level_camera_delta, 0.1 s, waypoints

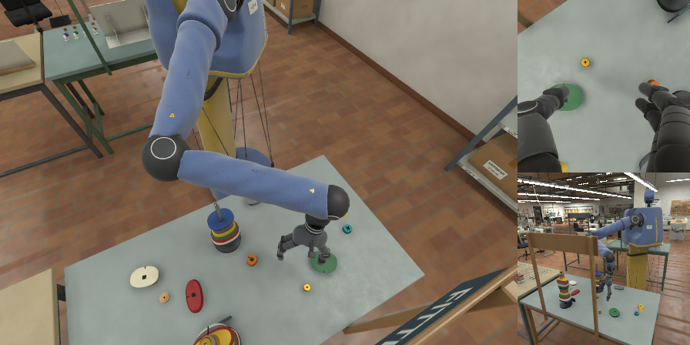R 141 926 275, -12 97 -22, -98 -8 19, 117, tips 0 -71 177, 15 70 178, -15 69 178. Base. Camera 1076, -1 82 57, 100 1 0

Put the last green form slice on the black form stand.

R511505503497501501501t500500500i500500500m500500500 B500500500
